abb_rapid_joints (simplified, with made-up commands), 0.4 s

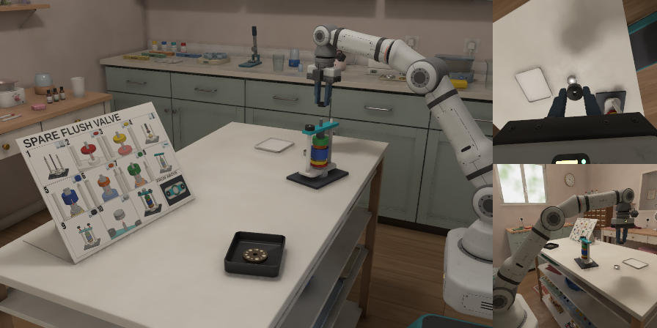R joints 23 33 49 0 97 -90, 625 -238 193, 1 0 -100, -92 39 0, 29. Torso joints 245. Base. Camera 261 1426 597, 34 -87 -35, -93 -36 0
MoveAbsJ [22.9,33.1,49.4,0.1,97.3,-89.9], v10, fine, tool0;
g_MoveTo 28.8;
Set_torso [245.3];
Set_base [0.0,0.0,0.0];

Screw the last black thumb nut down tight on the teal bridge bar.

MoveAbsJ [17.8,27.1,52.3,0.2,100.5,-84.9], v200, fine, tool0;
g_MoveTo 0.5;
